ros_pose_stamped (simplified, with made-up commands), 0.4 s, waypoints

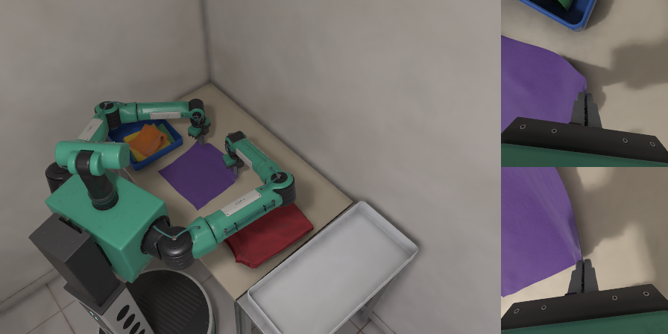R 624 -101 58, 1 3 -100, 85 -53 -1, 2. L 685 139 58, -1 -3 -100, 100 -3 -1, 2. Base. Camera -304 -755 1543, 52 33 -79, 53 -85 0
right_pose: {position: {x: 0.6239, y: -0.1012, z: 0.0581}, orientation: {x: -0.873, y: -0.487, z: -0.010, w: 0.010}}
right_gripper: {position: 0.0017}
left_pose: {position: {x: 0.6845, y: 0.1390, z: 0.0581}, orientation: {x: 0.719, y: 0.695, z: -0.015, w: 0.005}}
left_gripper: {position: 0.0023}
base: {forward: 0.0000, left: 0.0000, turn_left: 0.000}

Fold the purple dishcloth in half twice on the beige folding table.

right_pose: {position: {x: 0.5958, y: -0.0929, z: 0.0802}, orientation: {x: -0.831, y: -0.553, z: -0.041, w: 0.033}}
right_gripper: {position: 0.0007}
left_pose: {position: {x: 0.6580, y: 0.1486, z: 0.0804}, orientation: {x: 0.744, y: 0.666, z: -0.049, w: 0.027}}
left_gripper: {position: 0.0054}
base: {forward: 0.0004, left: 0.0009, turn_left: 0.001}
